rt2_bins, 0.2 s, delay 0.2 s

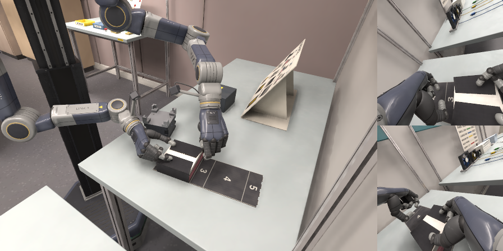R 450 191 50, 60 70 -39, 77 -64 4, 35, tips 18 13 124, 15 81 125, 6 44 74, -10 40 66, -21 39 60. L 538 259 73, -2 -3 -100, -89 45 0, 13, tips 17 -27 106, 18 -67 108, 6 -44 74, -10 -40 66, -21 -39 60. Base. Camera 904 -73 527, -65 48 -58, 58 82 3

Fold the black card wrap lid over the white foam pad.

0 128 128 128 128 128 128 168 127 128 128 128 128 128 128 128 128 128 128 128 128 128 128 138 134 127 128 130 156 218 128 128 128 128 128 128 128 128 128 128 128 128 128 128 128 128 128 128
